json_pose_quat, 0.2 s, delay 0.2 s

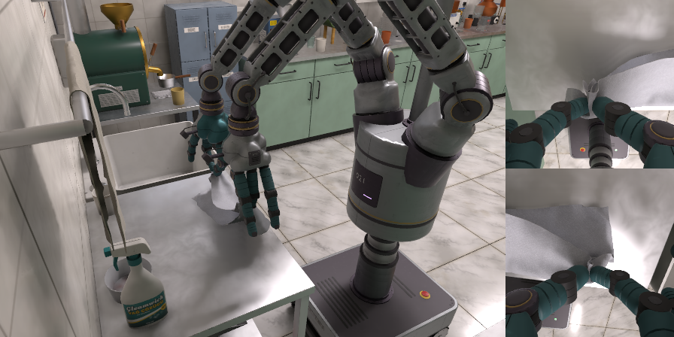R 670 -264 990, 0 -4 -100, 18 -98 4, 0, tips 0 -16 232, 37 124 232, 0 12 235, -37 124 232. L 678 40 1039, 0 3 -100, -3 -100 -3, 0, tips 0 18 232, 37 -136 228, 0 -10 235, -37 -125 232. Camera 1034 856 1695, -36 -78 -52, -91 42 0
{"right": {"position": [0.670, -0.264, 0.990], "rotation": [0.018, 0.996, 0.089, 0.000], "gripper": 0.000, "thumb": [0.000, -0.016, 0.232], "index": [0.037, 0.124, 0.232], "middle": [0.000, 0.012, 0.235], "ring": [-0.037, 0.124, 0.232]}, "left": {"position": [0.678, 0.040, 1.039], "rotation": [0.017, -1.000, 0.013, -0.002], "gripper": 0.000, "thumb": [0.000, 0.018, 0.232], "index": [0.037, -0.136, 0.228], "middle": [0.000, -0.010, 0.235], "ring": [-0.037, -0.125, 0.232]}}

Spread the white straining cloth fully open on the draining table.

{"right": {"position": [0.671, -0.264, 0.990], "rotation": [0.017, 0.996, 0.090, -0.001], "thumb": [0.000, -0.005, 0.228], "middle": [0.000, -0.006, 0.228]}, "left": {"thumb": [0.000, 0.007, 0.228], "index": [0.037, -0.142, 0.224], "middle": [0.000, 0.007, 0.228]}}
